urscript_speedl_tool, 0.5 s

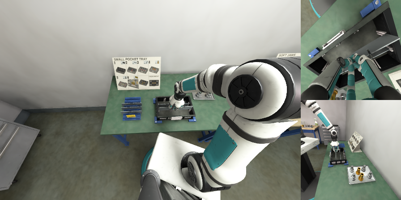R 187 696 368, 2 100 0, -6 0 100, 2, tips 0 -1 145, 10 -2 148, 6 11 145, -7 11 146, -10 -3 145. Base. Camera 799, 0 85 53, 100 0 0

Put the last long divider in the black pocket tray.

speedl(in_tool([0.000, -0.002, 0.068, 0.00, 0.00, 0.00]), a=5)
rq_move(230)
set_thumb([0.000, 0.000, 0.000])
set_index([0.000, 0.000, 0.000])
set_middle([0.000, 0.000, 0.000])
set_ring([0.000, 0.000, 0.000])
set_little([0.000, 0.000, 0.000])
set_base([0.000, 0.000, 0.000])
